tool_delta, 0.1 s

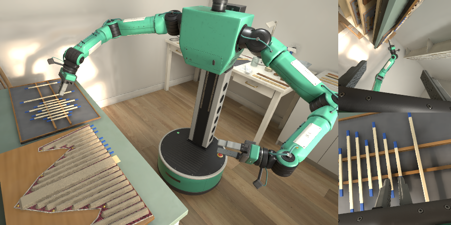R -535 561 922, -39 87 -31, -61 0 79, 15. L 230 500 514, -93 8 36, -27 -82 -50, 110. Base. Camera 628, 5 57 82, 100 -8 0

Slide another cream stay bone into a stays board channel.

R499517507499500501500 L500500500500500500500 B500500500
